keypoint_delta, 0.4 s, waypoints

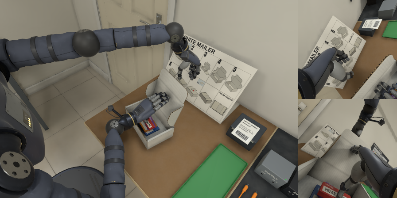R 41 659 540, 66 61 45, 50 -79 35, 96, tips 13 -37 105, 21 120 116, 4 120 116, -12 121 113, -28 117 92. L 169 546 621, -14 99 -3, -97 -14 -18, 40, tips 15 -19 124, 21 -74 126, 4 -74 126, -13 -75 122, -27 -77 109. Base. Camera 1569, 1 75 67, 100 -1 0

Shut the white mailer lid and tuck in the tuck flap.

R501511499503498501501497500t502492494i500500500m500500500r500500500l500500501 L490495480492499499508501501t500504500i500496500m500496500r500496500l500496500 B500500499
